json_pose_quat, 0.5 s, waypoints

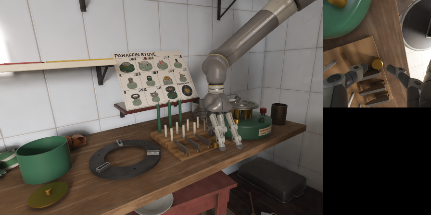R 551 197 54, 0 0 -100, -100 0 0, 46, tips 0 -36 176, 30 123 159, 0 34 178, -30 124 157. Base. Camera -77 487 355, 96 -12 -25, -14 -99 -6
{"arm": {"position": [0.551, 0.197, 0.054], "rotation": [0.000, 0.706, -0.708, -0.001], "gripper": 0.046, "thumb": [0.000, -0.036, 0.176], "index": [0.030, 0.123, 0.159], "middle": [0.000, 0.034, 0.178], "ring": [-0.030, 0.124, 0.157]}, "base": [0.000, 0.000, 0.000]}

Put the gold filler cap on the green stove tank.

{"arm": {"position": [0.551, 0.197, 0.042], "gripper": 0.047, "thumb": [0.000, -0.035, 0.176], "index": [0.030, 0.125, 0.157], "middle": [0.000, 0.034, 0.179]}}
